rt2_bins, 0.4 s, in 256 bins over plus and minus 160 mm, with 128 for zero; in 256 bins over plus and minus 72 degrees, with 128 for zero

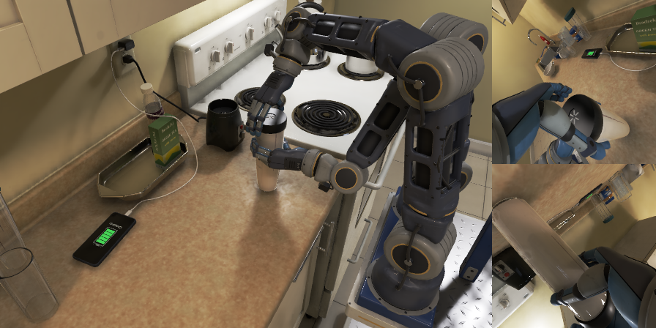R 589 74 138, 79 -62 0, 62 79 0, 64, tips 13 1 106, 18 77 107, 4 77 106, -10 77 103. L 596 79 211, 0 -1 -100, -20 -98 1, 81, tips 14 19 99, 18 -96 100, 4 -97 101, -10 -97 99. Camera 263 760 686, 39 -68 -63, -87 -49 -1

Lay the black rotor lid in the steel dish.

0 128 128 128 128 128 128 100 128 128 128 128 128 128 128 128 128 128 128 128 126 128 128 129 129 102 0 127 128 128 128 128 128 128 128 128 128 128 128
